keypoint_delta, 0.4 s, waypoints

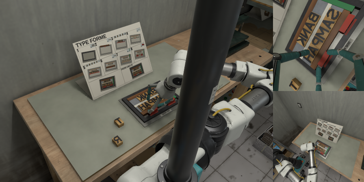R 119 782 772, -25 91 32, 56 41 -73, 55, tips 0 -34 200, 29 17 200, -29 17 200. Base. Camera 854, 4 67 74, 100 -5 0

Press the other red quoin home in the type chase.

R480491523555543427527494464t500518500i487493500m513492500 B500500500
